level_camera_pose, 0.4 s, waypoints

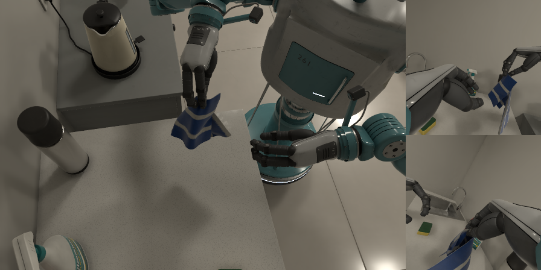R 8 502 312, 2 85 -52, -41 -47 -78, 0, tips 12 41 125, 21 48 125, 6 52 126. L 131 546 248, -75 53 40, 62 35 70, 22, tips 15 -28 125, 21 -65 125, 4 -66 125. Camera 1749, 2 90 43, 100 -3 0
R502626328502585448459453422000t500500500i500500500m500500500 L533637312425553540562535570022t500500500i500500500m500500500

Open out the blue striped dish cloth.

Rt509541476i496474485m499485491 L521648312404515525529537588022m500500501
